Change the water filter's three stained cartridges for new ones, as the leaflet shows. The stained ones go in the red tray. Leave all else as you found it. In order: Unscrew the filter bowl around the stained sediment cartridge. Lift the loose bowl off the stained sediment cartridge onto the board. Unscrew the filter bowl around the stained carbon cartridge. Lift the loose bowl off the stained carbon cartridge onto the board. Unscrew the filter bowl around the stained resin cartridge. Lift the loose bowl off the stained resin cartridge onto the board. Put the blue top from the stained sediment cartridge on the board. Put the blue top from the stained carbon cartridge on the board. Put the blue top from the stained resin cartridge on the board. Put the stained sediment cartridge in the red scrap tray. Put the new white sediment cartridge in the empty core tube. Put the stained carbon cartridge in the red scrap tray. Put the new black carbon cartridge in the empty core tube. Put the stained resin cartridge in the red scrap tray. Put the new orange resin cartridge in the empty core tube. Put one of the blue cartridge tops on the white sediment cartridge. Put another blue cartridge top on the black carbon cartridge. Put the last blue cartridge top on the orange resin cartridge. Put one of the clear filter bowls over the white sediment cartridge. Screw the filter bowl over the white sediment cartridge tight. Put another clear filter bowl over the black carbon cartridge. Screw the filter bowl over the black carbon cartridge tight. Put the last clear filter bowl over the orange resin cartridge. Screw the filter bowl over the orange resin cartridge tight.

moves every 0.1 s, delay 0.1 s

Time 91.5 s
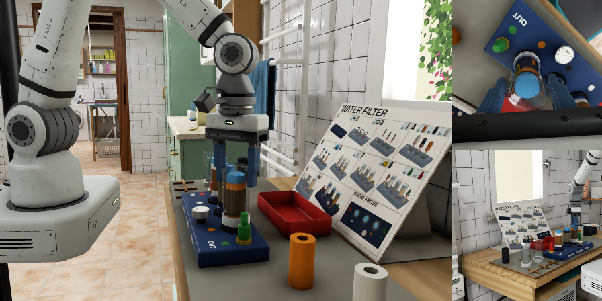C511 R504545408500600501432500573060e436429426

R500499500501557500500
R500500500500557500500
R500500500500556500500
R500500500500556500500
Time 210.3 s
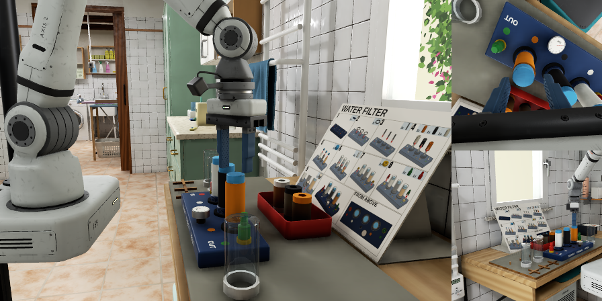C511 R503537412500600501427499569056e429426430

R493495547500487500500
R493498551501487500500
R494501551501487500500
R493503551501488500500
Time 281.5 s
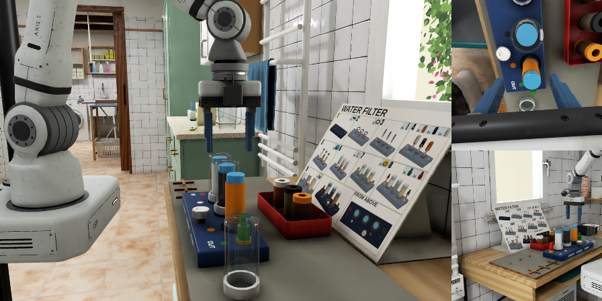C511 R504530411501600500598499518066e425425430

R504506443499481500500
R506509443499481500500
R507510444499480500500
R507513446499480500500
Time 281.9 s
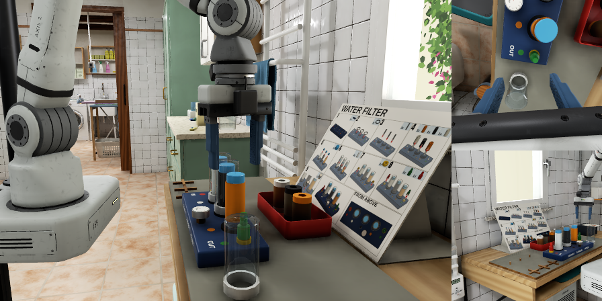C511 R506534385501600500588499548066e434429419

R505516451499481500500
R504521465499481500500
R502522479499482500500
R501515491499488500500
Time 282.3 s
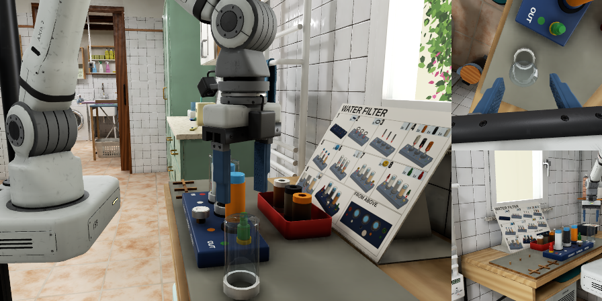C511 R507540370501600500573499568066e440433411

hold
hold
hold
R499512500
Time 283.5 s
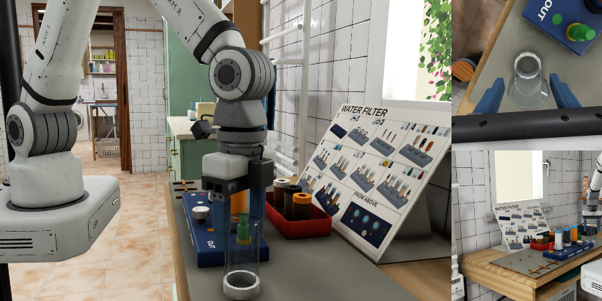C511 R506555369501600500568499573066e447438406

hold
hold
hold
hold
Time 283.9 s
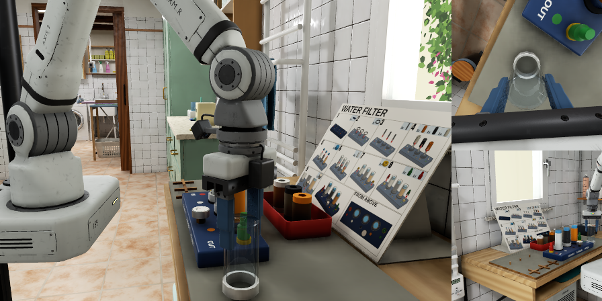C511 R506555369501600500568499573051e447438406

hold
R500499500
R500496500
R500488500
R500480501
R500477502
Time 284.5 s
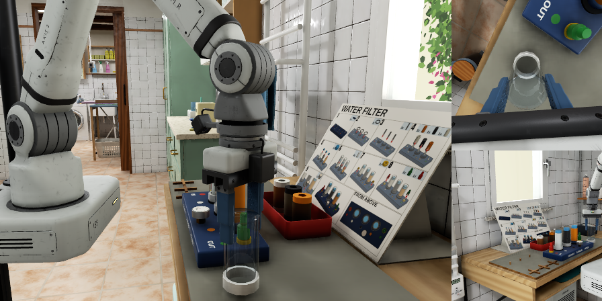C511 R506551369501600500568499573051e445436408

R500478502
R500487501
R500495500
hold
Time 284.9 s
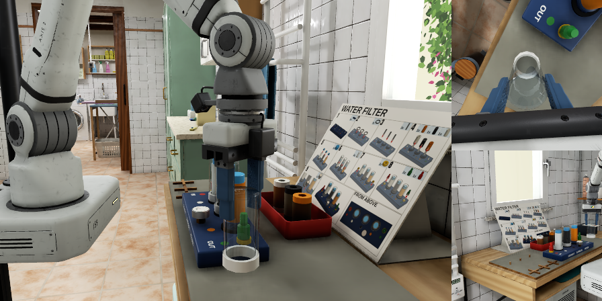C511 R507545369501600500568499573051e442435410

hold
R499496501500492500500
R499491502500484500500
R499486505500480500500
R500484509500480500500
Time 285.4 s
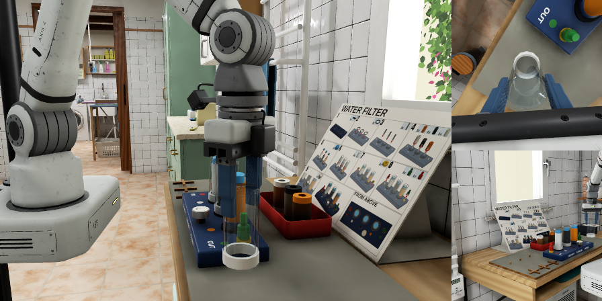C511 R506543370501600500559499580051e441434410

R500482512500480500500
R499482515500480500500
R499481517500481500500
R500481518500481500500
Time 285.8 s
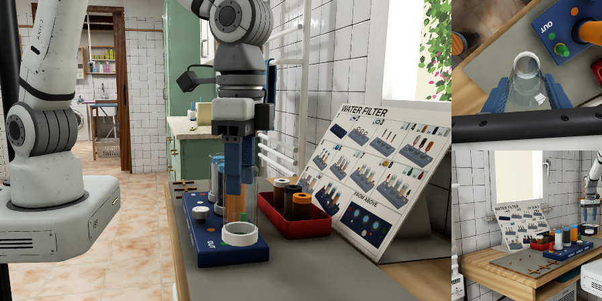C511 R506535375501600500529500596051e436430416

R501482519500480500500
R501483519501480500500
R500483520501480500500
R500483520500481500500
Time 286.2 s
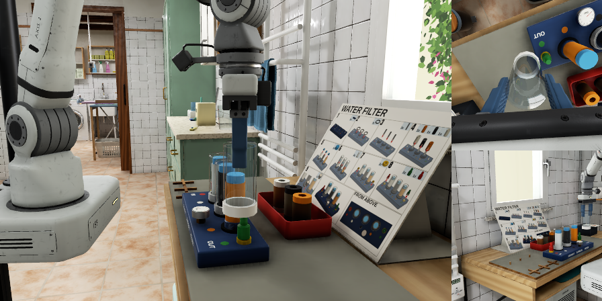C511 R506528382501600501504499600051e433429419

R500482520500481500500
R499482520500480501500
R499483520500480500500
R499484520500481500500
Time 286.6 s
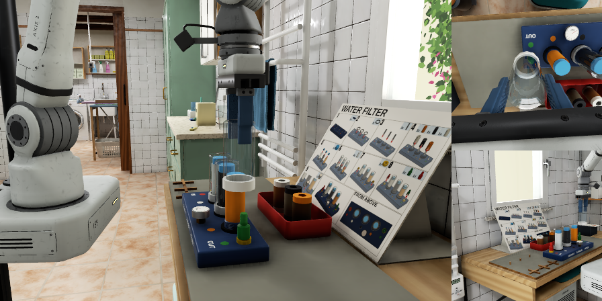C511 R505521391501600501475499597051e428427424

R499484521501481500500
R500485520501480500500
R500488519500480500500
R499491518500480500500
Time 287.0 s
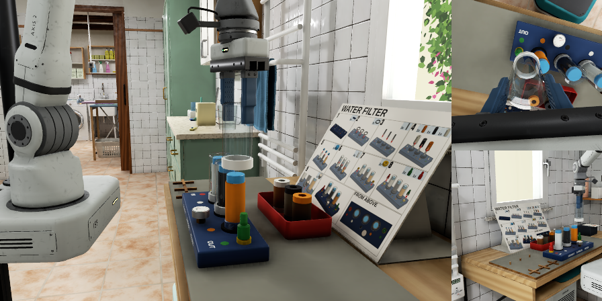C511 R505514399500600501448499585051e423425428

R499495516500480500500
R499499514500481500500
R499504511500481500500
R499508508501480500500
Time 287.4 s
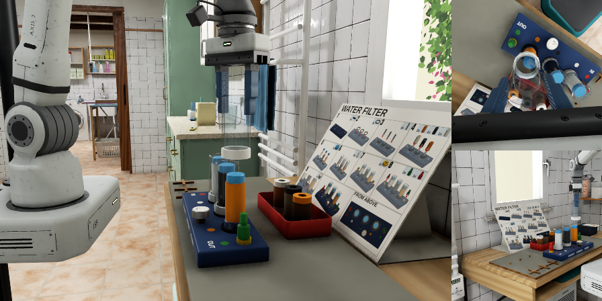C511 R504512406500600501425499567051e421424430

R500511504501480500500
R500513502500482500500
R500511501500489500500
R500508501
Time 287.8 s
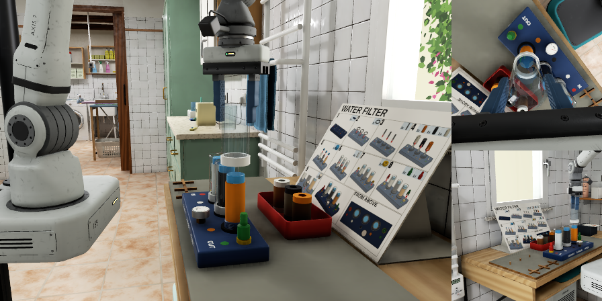C511 R504517408500600502410499543051e422425430

R500505500
hold
hold
hold
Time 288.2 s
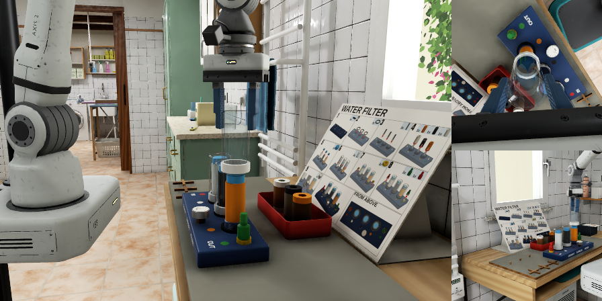C511 R504519408499600502408499540051e423425430

R501509499
R502519498
R502526498
R501528499
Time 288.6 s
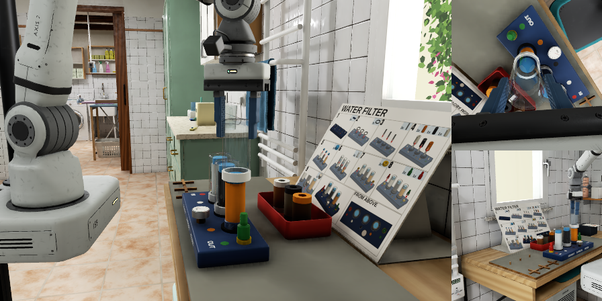C511 R505526407499600502408499540051e427426429

R499529499
R499529499
R499527500
R499523500
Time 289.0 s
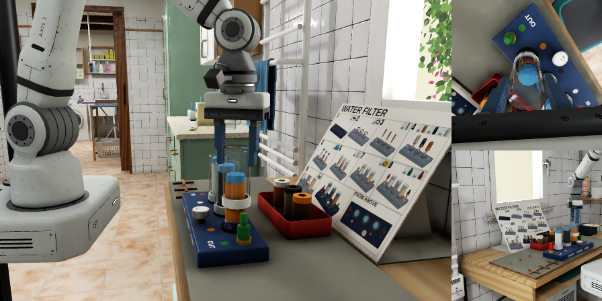C511 R505539407499600502408499540051e433428427

R499513500
hold
hold
hold
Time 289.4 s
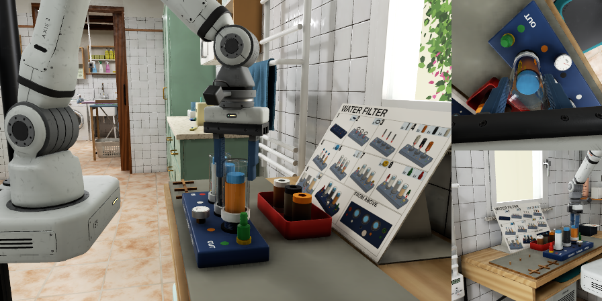C511 R504542407499600502408499540051e434428426

R500502501
R500503502
R500504502
R500504500
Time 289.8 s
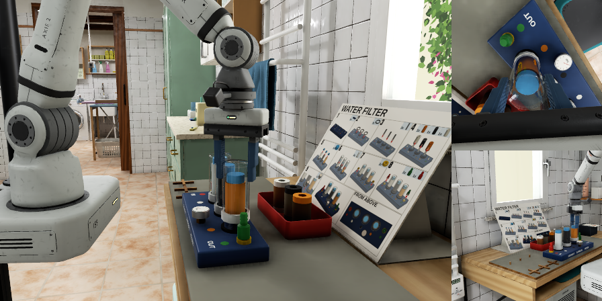C511 R504543408499600502408499540051e435428426

R500504500
R500502500
hold
R500501500
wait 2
R500501500500523500500
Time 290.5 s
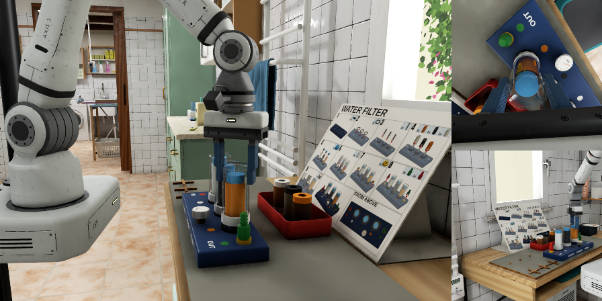C511 R504544407500600502408499540051e436429426

R500502500500546500500
R500502500500556500500
R500502500500556500500
R500502500500557500500
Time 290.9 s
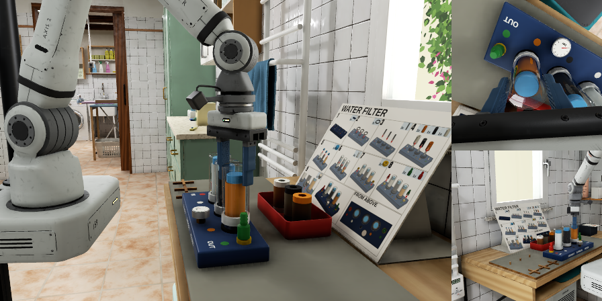C511 R504544408500600502441499581051e436429426

R500502500500557501500
R500502501500557501500
R501502501500557501500
R501502501500557501500
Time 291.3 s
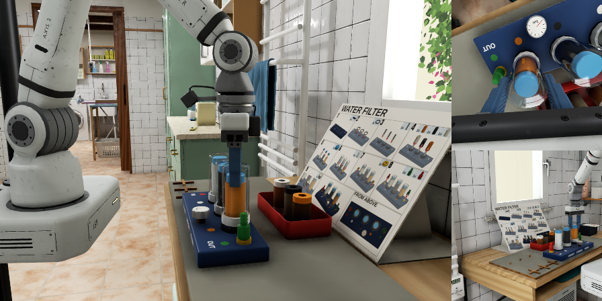C511 R505544409501600501530499596051e436429426

R501502501500557501500
R501502501500557501500
R500502501500557501500
R500502500500557501500
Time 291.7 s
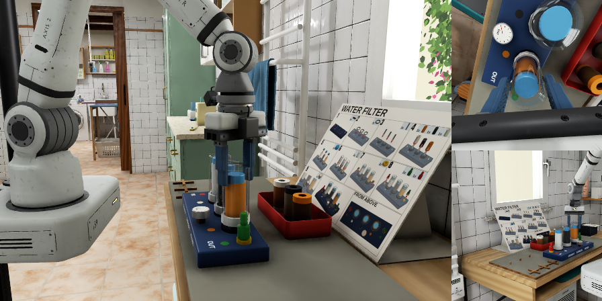C511 R506544409501600499591499542051e436429426

R501502500500557501500
R501502500500557501500
R501502500500557500500
R501502500500557500500
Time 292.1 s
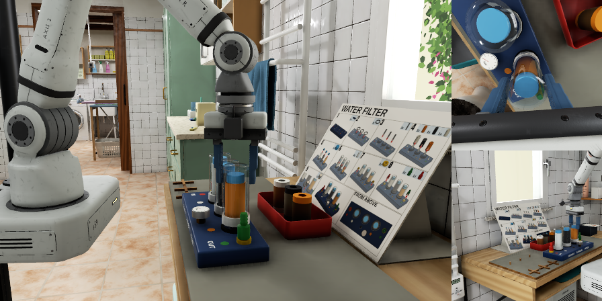C511 R507545408500600499592499462051e436429426

R501502500500557500500
R501502500500557500500
R501502500500553500514
R501502500500534500508
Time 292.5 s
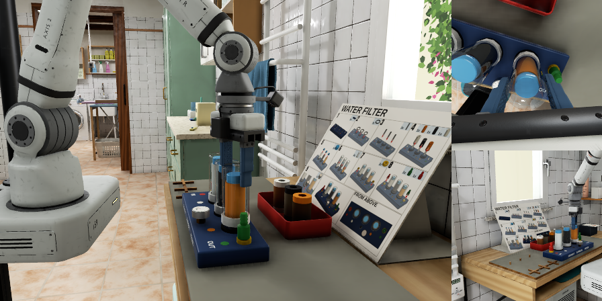C511 R507545407499600499543499410051e436429426

hold
hold
hold
hold
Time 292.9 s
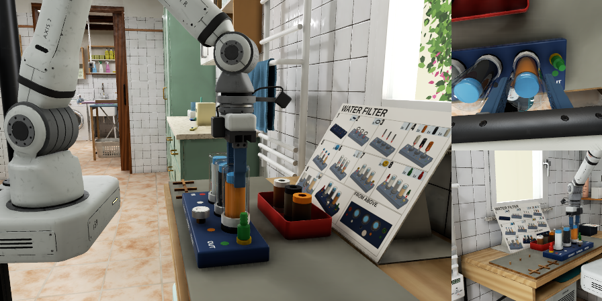C511 R507545407499600499515499401057e436429426

hold
R500499500500501500500
hold
hold
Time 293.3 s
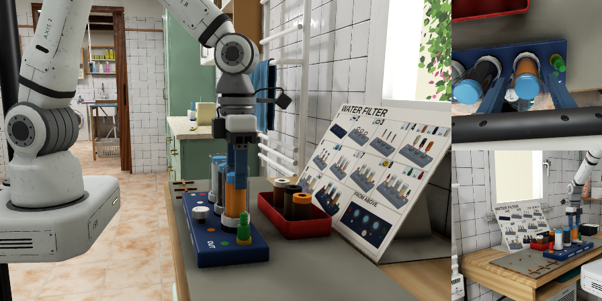C511 R507545407499600499515499401059e436429426

hold
R499500500501477500500
R499500500501453500500
R499500500500444500500
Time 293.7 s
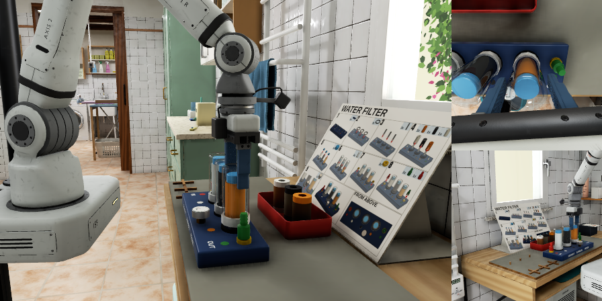C511 R507545407499600499546500411059e436429426

R500500500500444500500
R500500500500444500500
R500501499500443500500
R500500499500443500500
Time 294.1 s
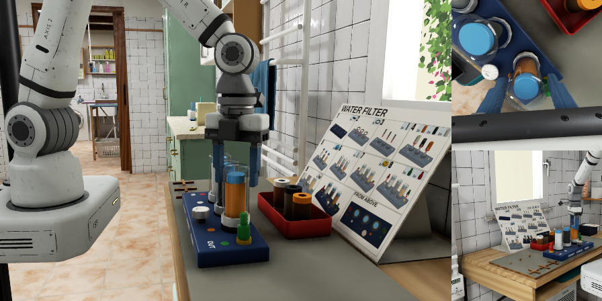C511 R507545408500600499593499464059e436429426

R501500500500444500500
R501500500500444500500
R500500500500444500500
R499500500500444500500
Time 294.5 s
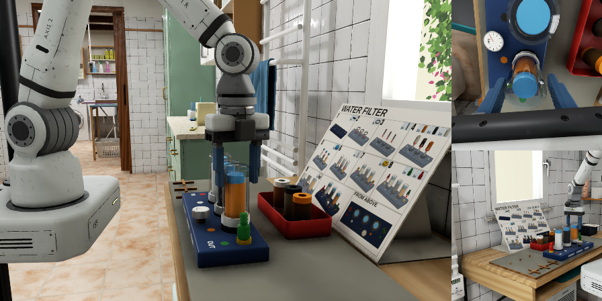C511 R506545409501600499589499545059e436429426

R499499500500443500500
R500499500500443500500
R500500500500444500500
R500500500500444501500
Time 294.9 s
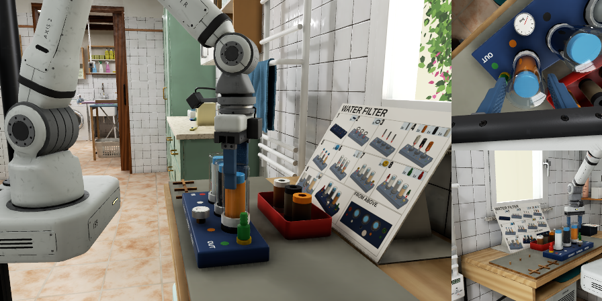C511 R505545409501600500527499596059e436429426

R500500500500444501500
R500500500500443500500
R500500500500443500500
R499500501500444500500
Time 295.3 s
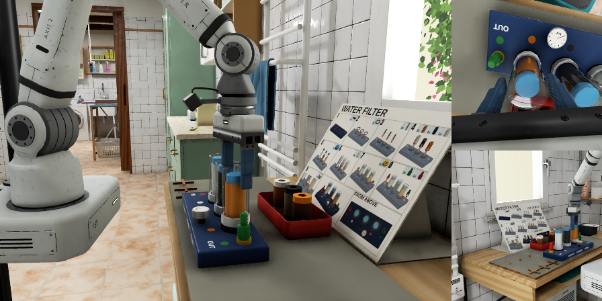C511 R505545408500600501446499584059e436429426

R500500501500444500500
R500500500501444500500
R500500500501443500500
R500500500500443500500
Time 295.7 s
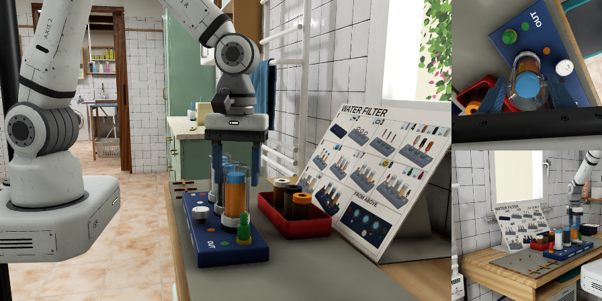C511 R505545407499600502400499507059e437429426

R500500500500444499500
R500499500500444500500
R500499500500447500500
R500500500500467500500
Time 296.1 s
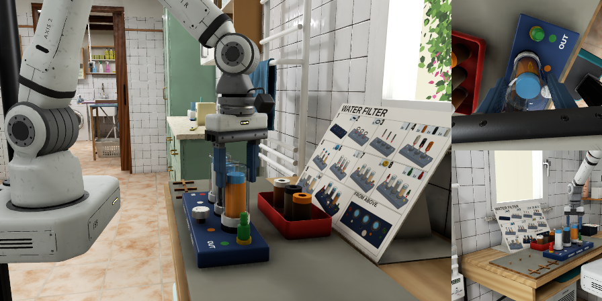C511 R506545407498600500421499439059e436429426

R499500500500488500500
hold
R500500500500500500482
hold
